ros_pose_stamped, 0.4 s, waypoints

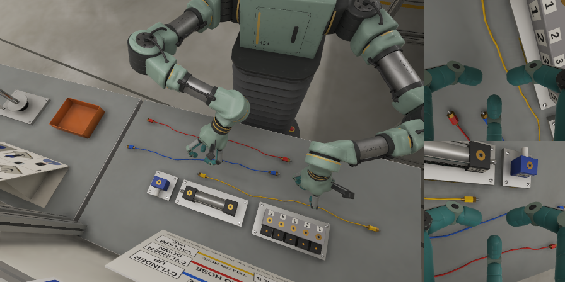R 543 -145 172, 43 -39 -82, -43 -88 19, 31, tips 0 -24 132, 20 12 133, -20 12 133. L 536 240 102, 14 17 -98, 98 15 16, 31, tips 0 24 133, 20 -11 133, -21 -12 133. Base. Camera 762 56 883, -36 -23 -90, -33 94 -11
right_pose: {position: {x: 0.5429, y: -0.1454, z: 0.1722}, orientation: {x: 0.934, y: -0.189, z: 0.262, w: 0.154}}
right_gripper: {position: 0.0311}
right_thumb: {thumb_x: 0.0000, thumb_y: -0.0240, thumb_z: 0.1324}
right_index: {index_x: 0.0202, index_y: 0.0116, index_z: 0.1329}
right_middle: {middle_x: -0.0202, middle_y: 0.0116, middle_z: 0.1329}
left_pose: {position: {x: 0.5356, y: 0.2397, z: 0.1023}, orientation: {x: -0.644, y: -0.757, z: -0.109, w: 0.002}}
left_gripper: {position: 0.0314}
left_thumb: {thumb_x: 0.0000, thumb_y: 0.0237, thumb_z: 0.1326}
left_index: {index_x: 0.0202, index_y: -0.0115, index_z: 0.1328}
left_middle: {middle_x: -0.0209, middle_y: -0.0122, middle_z: 0.1326}
base: {forward: 0.0000, left: 0.0000, turn_left: 0.000}

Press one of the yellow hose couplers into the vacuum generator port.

right_pose: {position: {x: 0.5505, y: -0.1269, z: 0.1208}, orientation: {x: 0.922, y: -0.225, z: 0.243, w: 0.200}}
right_gripper: {position: 0.0308}
right_thumb: {thumb_x: 0.0000, thumb_y: -0.0239, thumb_z: 0.1324}
right_index: {index_x: 0.0202, index_y: 0.0114, index_z: 0.1326}
right_middle: {middle_x: -0.0202, middle_y: 0.0114, middle_z: 0.1326}
left_pose: {position: {x: 0.5601, y: 0.3394, z: 0.0865}, orientation: {x: -0.762, y: -0.610, z: -0.162, w: 0.145}}
left_gripper: {position: 0.0311}
left_thumb: {thumb_x: 0.0000, thumb_y: 0.0235, thumb_z: 0.1325}
left_index: {index_x: 0.0206, index_y: -0.0114, index_z: 0.1327}
left_middle: {middle_x: -0.0203, middle_y: -0.0117, middle_z: 0.1326}
base: {forward: 0.0000, left: -0.0002, turn_left: 0.000}
